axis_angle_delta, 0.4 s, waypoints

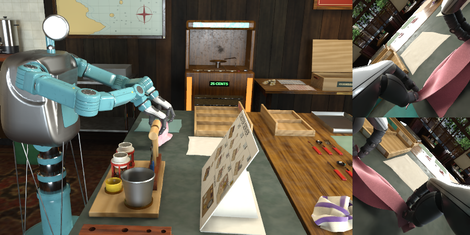R 586 -87 81, 0 -1 -100, 100 4 0, 1, tips 15 34 123, 21 53 124, 3 48 125. L 601 90 83, 2 0 -100, -99 10 -2, 6, tips 12 -38 123, 20 -50 125, 4 -68 124. Base. Camera 747 -1573 601, -5 96 -28, 100 5 1

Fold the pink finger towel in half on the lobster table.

right position: 0.0 -0.1 0.0; rotation: 0.68 0.10 0.73 8.3; gripper: 0.0; thumb: 0.1 1.2 -0.4; index: 0.0 -0.5 -0.2; middle: 0.1 -0.5 -0.3
left position: -0.9 -2.3 -0.5; rotation: -0.72 0.27 -0.64 8.3; gripper: 0.0; thumb: 0.4 -1.3 -0.5; index: -0.1 1.2 -0.5; middle: 0.0 0.0 0.0
